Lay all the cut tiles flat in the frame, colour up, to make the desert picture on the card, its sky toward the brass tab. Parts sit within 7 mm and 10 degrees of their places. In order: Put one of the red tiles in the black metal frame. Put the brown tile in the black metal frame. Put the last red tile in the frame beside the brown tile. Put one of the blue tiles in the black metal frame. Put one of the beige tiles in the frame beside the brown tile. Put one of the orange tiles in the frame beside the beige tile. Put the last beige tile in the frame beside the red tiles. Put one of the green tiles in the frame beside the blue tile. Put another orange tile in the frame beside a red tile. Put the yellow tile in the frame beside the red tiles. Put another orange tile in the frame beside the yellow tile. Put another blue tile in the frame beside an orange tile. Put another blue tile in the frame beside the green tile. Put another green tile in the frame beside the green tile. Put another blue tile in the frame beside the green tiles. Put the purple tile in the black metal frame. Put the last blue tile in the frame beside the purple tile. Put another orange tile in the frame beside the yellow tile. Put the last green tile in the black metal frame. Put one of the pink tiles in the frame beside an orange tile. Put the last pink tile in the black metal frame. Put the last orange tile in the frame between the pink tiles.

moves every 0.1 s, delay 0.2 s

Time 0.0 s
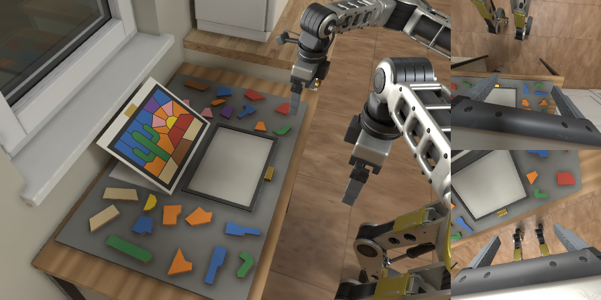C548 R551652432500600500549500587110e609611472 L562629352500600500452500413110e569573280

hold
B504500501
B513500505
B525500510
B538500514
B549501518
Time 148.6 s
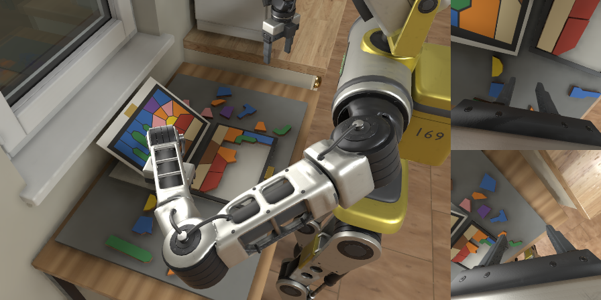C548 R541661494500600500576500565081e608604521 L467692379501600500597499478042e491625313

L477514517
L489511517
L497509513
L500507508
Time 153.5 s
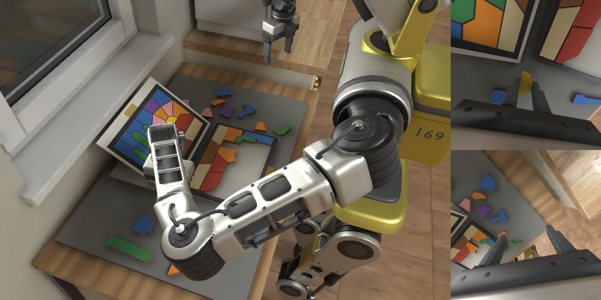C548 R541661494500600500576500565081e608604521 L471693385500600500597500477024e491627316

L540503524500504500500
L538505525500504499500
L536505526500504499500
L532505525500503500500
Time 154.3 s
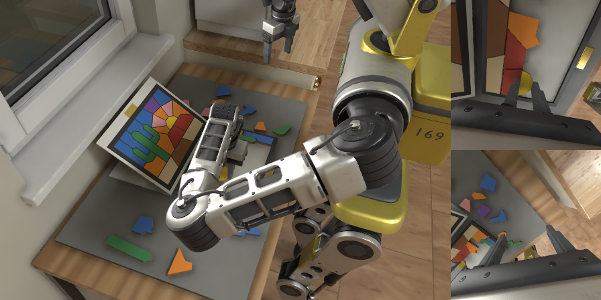C548 R541661494500600500576500565081e608604521 L502695404500600499594500467024e489636333

L501503502
hold
hold
hold
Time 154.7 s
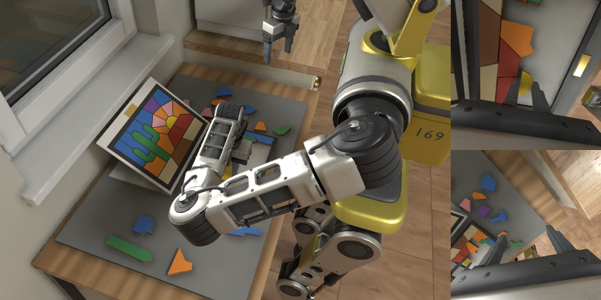C548 R541661494500600500576500565081e608604521 L504698406500600499594500466024e490638336

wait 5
L499502500501500500500
L499503500
L499503500
L499503501
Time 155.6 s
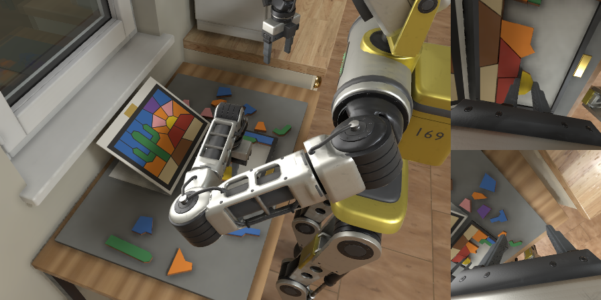C548 R541661494500600500576500565081e608604521 L504698407500600500594500466024e490638336

L500503501
hold
L500502500
L500502500
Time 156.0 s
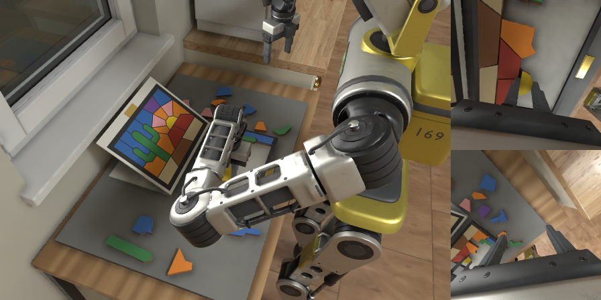C548 R541661494500600500576500565081e608604521 L503700407500600500594500466024e490638336

L500502500
hold
L499500500
L498500500
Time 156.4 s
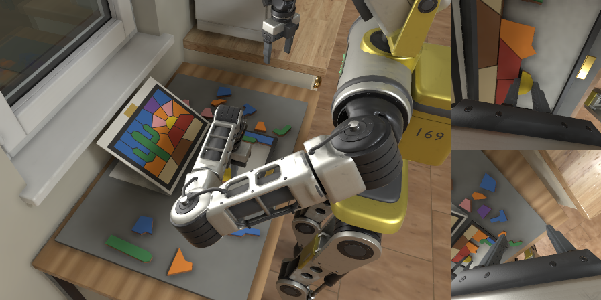C548 R541661494500600500576500565081e608604521 L503701407500600500594500466024e491638336

L497500501
L497500501
L497500502
hold
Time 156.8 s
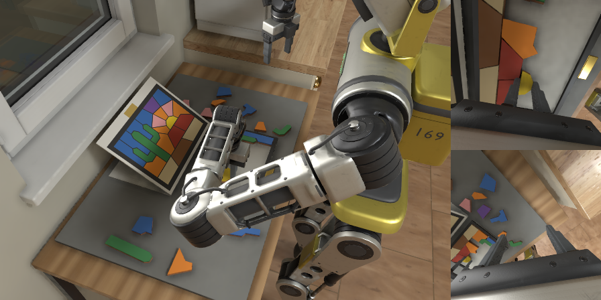C548 R541661494500600500576500565081e608604521 L503701407500600500594500466024e491638336

L498499501
hold
hold
L500500500
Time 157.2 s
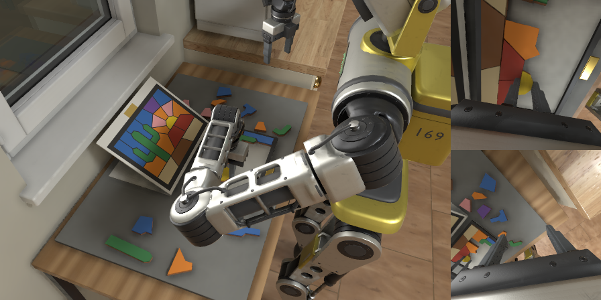C548 R541661494500600500576500565081e608604521 L502700407500600500594500466024e490638336

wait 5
L500500499
hold
hold
L500500500500500500507
hold
hold
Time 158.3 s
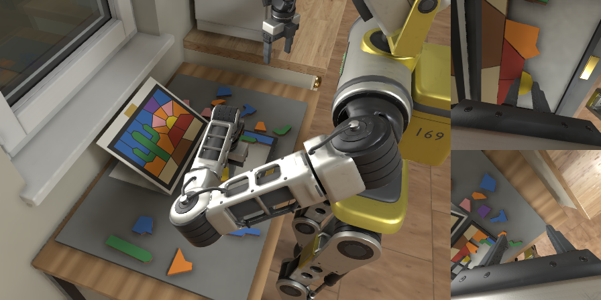C548 R541661494500600500576500565081e608604521 L502700407500600500594500466024e490638336

hold
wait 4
L501494500
L500487498
L494486487
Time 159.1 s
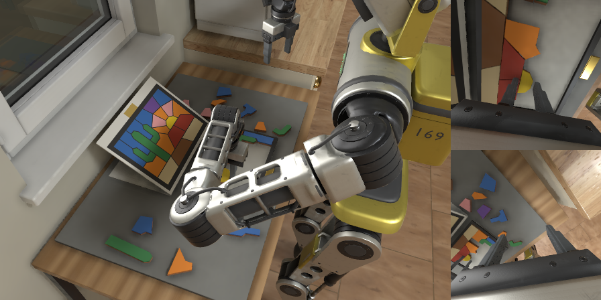C548 R541661494500600500576500565081e608604521 L502700407500600500594500466031e490638336

L489490474
L486494464
L484496459500500500508
L482497458
